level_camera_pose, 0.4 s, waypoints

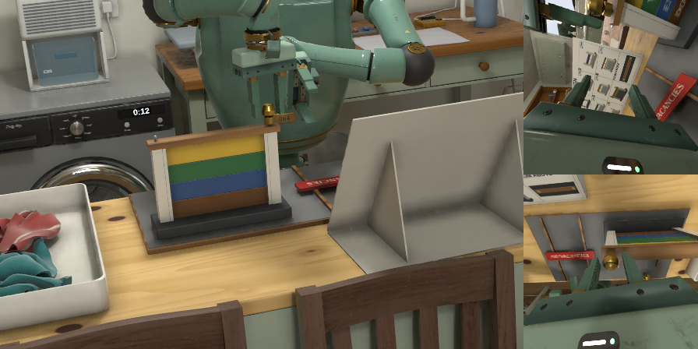R -21 466 1588, 0 100 0, -90 0 -43, 39. L 64 493 1692, 24 31 -92, -8 95 30, 69. Camera 1550, -2 35 94, 100 7 0
R495616647500600500410500457039 L516623673524531408492595530069

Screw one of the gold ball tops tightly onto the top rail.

hold
